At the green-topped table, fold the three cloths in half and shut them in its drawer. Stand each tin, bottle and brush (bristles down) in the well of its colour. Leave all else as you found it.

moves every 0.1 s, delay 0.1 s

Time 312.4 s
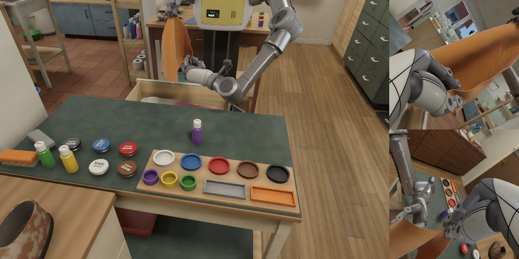C539 R481557491493598482563490423000t517542636i526554636m506553636r489552631e401544558 L497603494484490598599501516000t518455633i525441636m506443634r489447631e588571500

Rt502517494 Lt501491497
Rt502517494 Lt501491497
Rt502517494 Lt501491497
Rt502517494 Lt501491497
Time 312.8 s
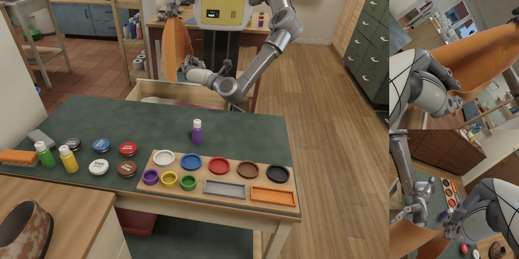C539 R481557491493598482563490423000t517542636i526554636m506553636r489552631e401544558 L497603494484490598599501516000t518456634i525442636m507443634r489447631e588571500

Rt502517494 Lt501491497
Rt502517494 Lt501491497
Rt502517494 Lt501491497
Rt502517494 Lt501491497
Rt502517494 Lt501491497
Rt502517494 Lt501491497
Rt502517494 Lt501491497
Rt502517494 L503499500499499500500t501491497
Rt502517494 L505498499498497500500t501491497
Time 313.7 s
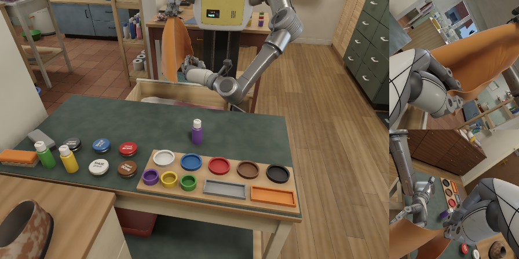C539 R481557491493598482563490423000t517542635i525553636m506553636r489552631e401544558 L497603494484490598599501516000t518456634i525442636m507443634r489447631e588571500

R500500501502502499500t502517494 L507496498496494500500t501491497
R497501502503504498500t502517495 L508495497494493499500t501491497
R496502503503505498500t502517495 L509495497493491499500t501491497
R496503504503506498500t502517494 L510494497493490498500t501491497
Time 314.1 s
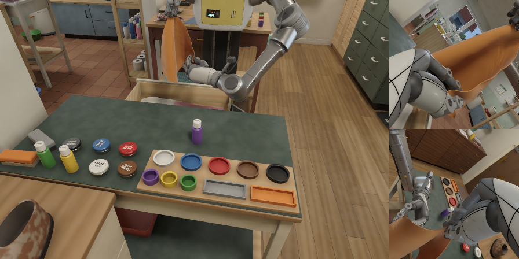C539 R480558491494599485561491421000t517541635i525553636m506553636r489552631e400544559 L499602493477495597597501523000t518456634i525442636m507443634r489447631e594567499

R496504504503507497500t502517494 L510494497493490498500t501491497
R496504504503507496500t502517494 L510494497492490498500t501491497
R496504504503507496500t502517494 L509494498492490497500t501491497
R495505504503507497500t502517494 L509493499492490496500t501491497
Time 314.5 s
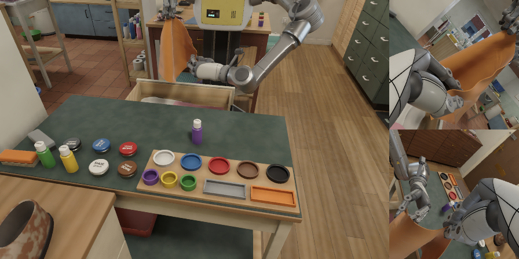C539 R478560492498599489553492416000t517542636i525554636m506553636r489552631e399544561 L502601491463506593593501537000t518455634i525441636m506443634r489447631e606560499

R495505504503507497500t502517494e499502503 L509493499492490496500t501491497e522482503
R495505504503506496500t502517494 L509494499493490496500t501491497
R495505505502506496500t502517494 L508494500493491496500t501491497
R495506505502507496500t502517494 L507493501493491496500t501491497
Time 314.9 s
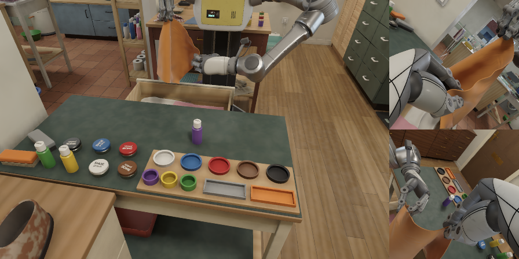C539 R476562494502600494544494410000t517542635i525553636m506552636r489552631e397545564 L505599490451518585587501550000t518455634i525441636m506443634r489447631e617553501

R495506505502507496500t502517494 L507494501493490495500t501491497
R495506505502507496500t502517494 L506494501493490495500t501491497
R495506505502507496500t502517495 L505493501493490495500t501491497
R494506505502507496500t502517495 L505493502494490494500t501491497
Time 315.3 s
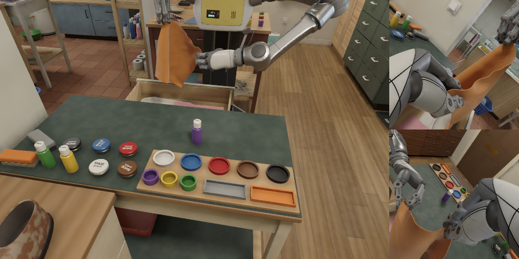C539 R474565495508600496534494406000t517542635i525553636m506552636r489552631e395546568 L507597489441530575579501562000t518455634i525441636m506443634r489447631e627548504

R494507505502507496500t502517494 L505494503494490494500t501491497
R494508506502507495500t502517494 L504493503494490494500t501491497
R494508506502507495500t502517494 L503493503494491493500t501491497
R494508506502507495500t502517494 L503493504494491493500t501491497
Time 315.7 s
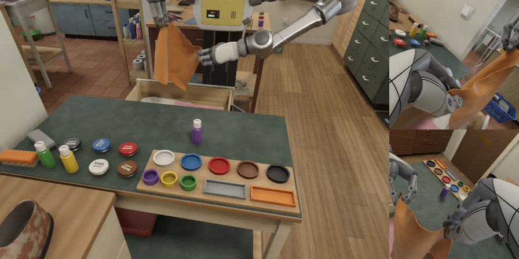C539 R471568497514599498524495403000t517542636i525554636m506552636r489552631e392547572 L508595489434542562569500573000t518455634i525441636m506443634r489447631e636546508

R493509506502507495500t502517494 L503493505494490492500t500491497
R493509506501508495500t502517494 L504493506494490491500t500491497
R494510506501508495500t502517494 L503492507494490491500t500492497
R493510506501507495500t502517494 L502493507494490491500t500492497
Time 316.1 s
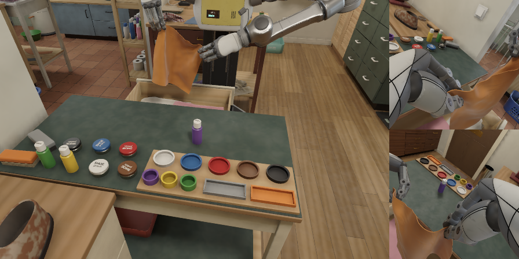C539 R468572499522598499513496401000t517542635i525554636m506552636r489552631e390549578 L509593490432555549557499582000t518455634i525441636m507443634r489447631e641545510

R493511506501507494500t502517494 L502493507494490490500t500492497
R493512506501507494500t502517495 L502492507494490489500t500491497
R493512507501507494500t502517495 L502492508495490488500t500491497
R493512508501508494500t502517494 L501493509495490488500t500491497
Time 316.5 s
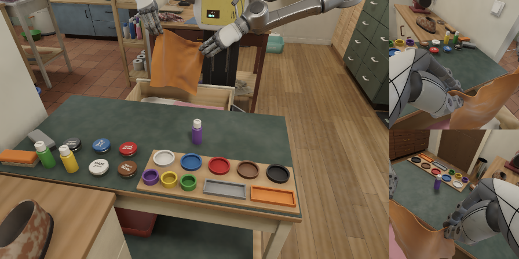C539 R466577501529596498503497400000t517542635i525554636m506552636r489552631e387550585 L510591492434566535546499589000t518455633i525441636m507443634r489447631e641541511

R493512508501508494500t502517494 L501493509495489488500t500492497
R493512507501508494500t502517494 L501493509495489488500t500492497
R493512506500507494500t502517494 L501493508495490488500t500492497
R494511506500506495500t502517494 L500494508496492489500t500491497
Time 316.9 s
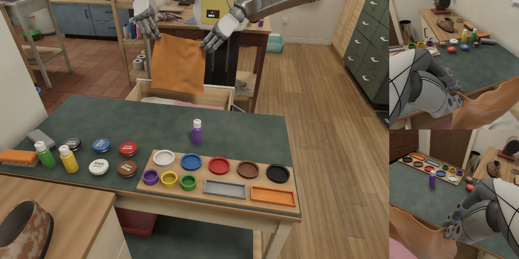C539 R462583504538592495490499400000t517542636i525554636m506552636r489552631e385550593 L511588495443580518529499596000t518455633i525441636m507443634r489447631e635531510

R496508505500505496500t502517494 L500495507497493491500t500491497
R498505504500504497500t502517494 L501497505498495493500t500491497
R499503503t502517494 L501498503t500492497
Rt502517495 Lt500492497
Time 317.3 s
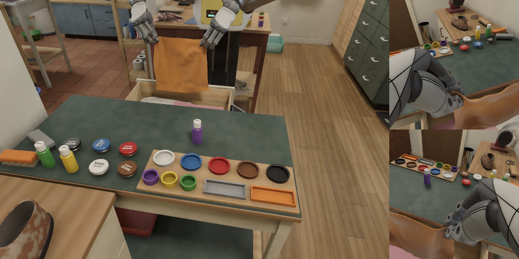C539 R460587506543590492483500402000t517542635i525554636m506552636r489552631e384549599 L511587497452588508519501598000t518455633i525441636m507443634r489447631e627522509

Rt502517495 Lt500491497
Rt502517494 Lt500491497
Rt502517494 Lt500491497
Rt502517494 Lt500491497
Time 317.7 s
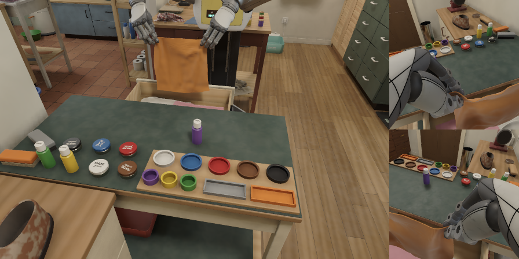C539 R460587506543590492482500402000t517542636i525554636m506552636r489552631e384549600 L511587497453588508518501598000t518455633i525441636m507443634r489447631e626521509

R502499501t502517494 Lt500492497
Rt502517494 Lt500491497
Rt502517494 Lt500491497
Rt502517494 Lt500491497
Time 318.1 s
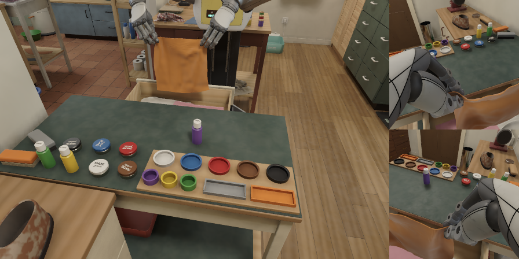C539 R460587506543590492482500402000t517542636i525554636m506552636r489552631e384549599 L511587497453588508518500598000t518455634i525441636m507443634r489447631e626521509

Rt502517494 Lt500491497
Rt502517494 Lt500491497
Rt502517495 Lt500491497
Rt502517495 Lt500491497
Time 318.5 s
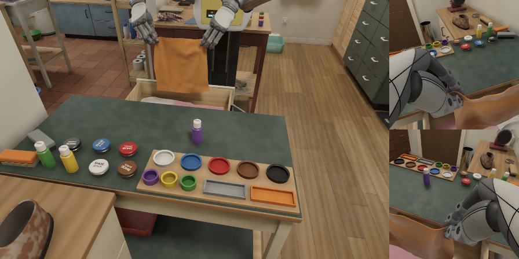C539 R460587506543590492482500402000t517542635i525554636m506552636r489552631e384549599 L511587497453588508518500598000t518455634i525441636m507443634r489447631e626521509

Rt502517494 Lt500491497
Rt502517494 Lt500491497
Rt502517494 Lt500491497
Rt502517494 Lt500491497
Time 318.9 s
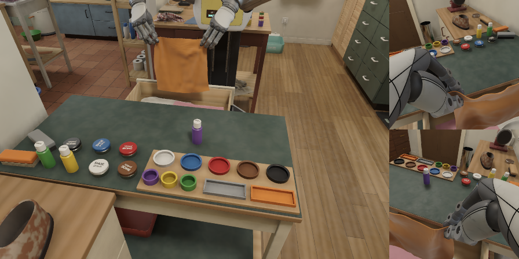C539 R460587506543590492482500402000t517542636i525554636m506552636r489552631e384549599 L511587497453588508518500598000t518455634i525441636m507443634r489447631e626521509

Rt502517494 Lt500491497
Rt502517494 Lt501491497
Rt502517494 Lt501491497
Rt502517494 Lt501491497
Rt502517494 Lt501491497
Rt502517495 Lt501491497
Rt502517495 Lt501491497
Rt502517494 Lt501491497
Rt502517494 Lt501491497
Rt502517494 Lt501491497
Rt502517494 Lt501491497
Rt502517494 Lt501491497
Rt502517494 Lt501491497
Rt502517494 Lt501491497
Rt502517494 Lt501491497
Rt502517494 Lt501491497
Rt502517495 Lt501491497
Rt502517495 Lt501491497
Rt502517494 Lt501491497
Rt502517494 Lt501491497
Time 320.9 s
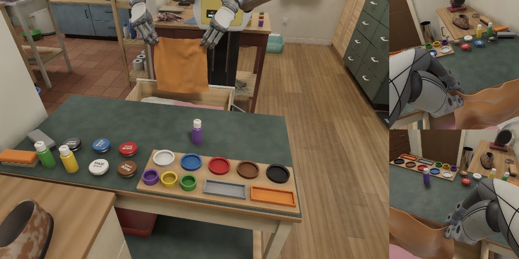C539 R460587506543590492482500402000t517542636i525554636m506552636r489552631e384549599 L511587497453588508518500598000t518455634i525441636m507443634r489447631e626521509

Rt502517494 Lt501491497
Rt502517494 Lt501491497
Rt502517494 Lt501491497
Rt502517494 Lt501491497
Rt502517494 Lt501491497
Rt502517494 Lt501491497
Rt502517494 Lt501491497
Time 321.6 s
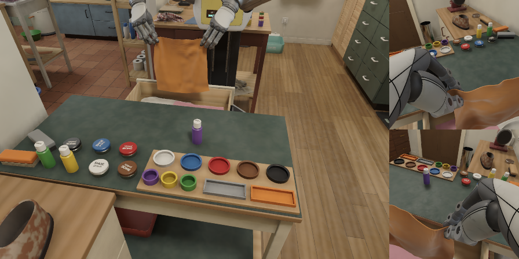C539 R460587506543590492482500402000t517542636i525554636m506552636r489552631e384549599 L511587497453588508518500598000t518455634i525441636m507443634r489447631e626521509

Rt502517495 Lt501491497
Rt502517495 Lt501491497
Rt502517494 Lt501491497
Rt502517494 Lt501491497
Rt502517494 Lt501491497
Rt502517494 Lt501491497
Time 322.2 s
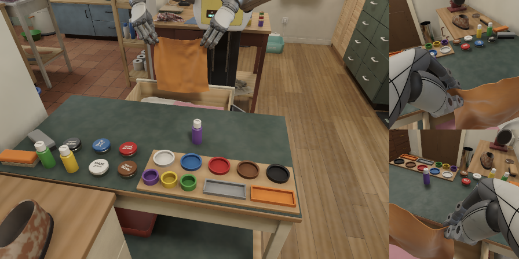C539 R460587506543590492482500402000t517542636i525554636m506552636r489552631e384549599 L511587497453588508518500598000t518455634i525441636m507443634r489447631e626521509

Rt502517494 Lt501491497
Rt502517494 Lt501491497
Rt502517494 Lt501491497
Rt502517494 Lt501491497
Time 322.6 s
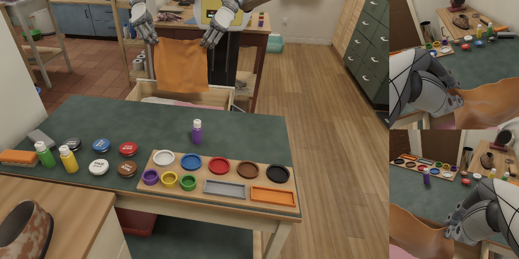C539 R460587506543590492482500402000t517542636i525554636m506552636r489552631e384549599 L511587497453588508518500598000t518455634i525441636m507443634r489447631e626521509

Rt502517494 Lt501491497
Rt502517495 Lt501491497
Rt502517495 Lt501491497
Rt502517494 Lt501491497
Rt502517494 Lt501491497
Rt502517494 Lt501491497
Rt502517494 Lt501491497
Rt502517494 Lt501491497
Rt502517494 Lt501491497
Rt502517494 Lt501491497m500502500
Rt502517494 Lt501491497
Rt502517494 Lt501491497r500501500
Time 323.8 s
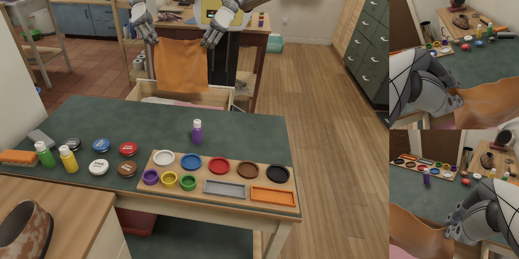C539 R460587506543590492482500402000t517542636i525554636m506552636r489552631e384549599 L511587497453588508518500598000t518455634i525441636m507443634r489447631e626521509

Rt502517495 Lt501491497
Rt502517495 Lt501491497
Rt502517494 Lt501491497
Rt502517494 Lt501491497
Rt502517494 Lt501491497
Rt502517494 Lt501491497
